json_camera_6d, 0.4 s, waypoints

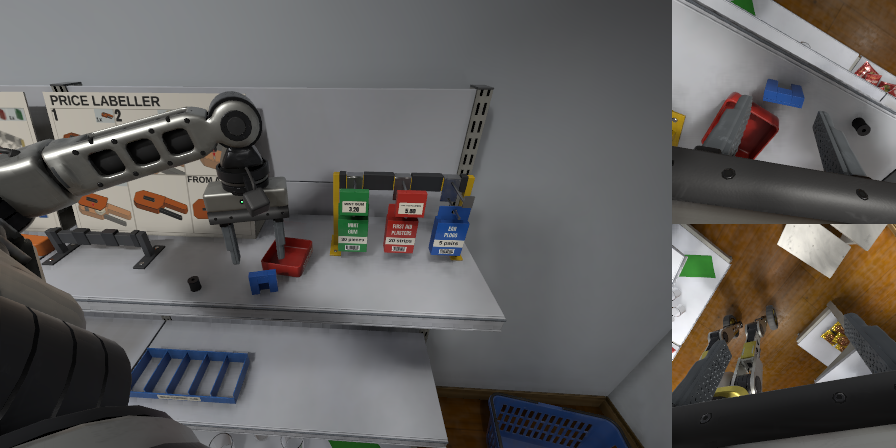R 518 152 8, 0 85 53, 76 35 -55, 110. L -127 47 469, 0 85 53, -98 10 -16, 60. Base. Head 41 32. Camera 377, 0 -85 -53
{"right": {"position": [0.518, 0.152, 0.008], "rotation": [0.653, -0.403, 0.642, 0.757, 0.348, -0.552], "gripper": 0.110}, "left": {"position": [-0.127, 0.047, 0.469], "rotation": [0.190, 0.517, -0.835, -0.982, 0.100, -0.162], "gripper": 0.060}, "base": [0.000, 0.000, 0.000], "head": [0.707, 0.560]}

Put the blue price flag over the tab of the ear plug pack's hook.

{"right": {"position": [0.518, 0.152, 0.008], "rotation": [0.653, -0.403, 0.642, 0.757, 0.348, -0.552], "gripper": 0.110}, "left": {"position": [-0.127, 0.089, 0.500], "rotation": [0.194, 0.517, -0.833, -0.981, 0.105, -0.163], "gripper": 0.060}, "base": [0.000, 0.000, 0.000], "head": [0.706, 0.560]}
